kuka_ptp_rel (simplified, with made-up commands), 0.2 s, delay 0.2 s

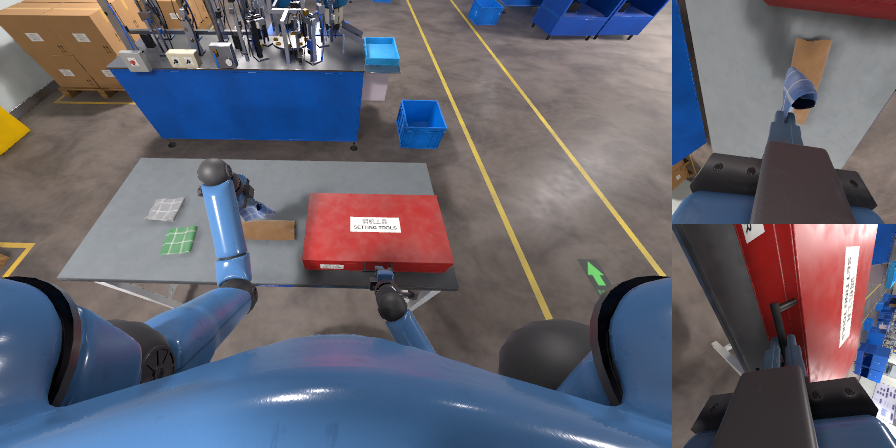R joints -24 -31 119 -24 -48 -55, 385 -157 887, 71 -2 -70, 70 -2 71, 10. L joints 12 21 106 5 -108 -102, 583 303 1045, 33 -2 -95, -94 3 -33, 3. Torso joints 759. Base. Head 0 58. Camera 99 0 1671, 53 0 -85, 0 -100 0

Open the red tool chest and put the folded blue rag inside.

R: PTP_REL {A1 0.63, A2 -0.15, A3 1.85, A4 1.37, A5 -1.08, A6 -1.48}
R: GRIP(6.4)
L: PTP_REL {A1 -0.01, A2 0.03, A3 -0.09, A4 -0.01, A5 0.05, A6 0.00}
L: GRIP(0.0)
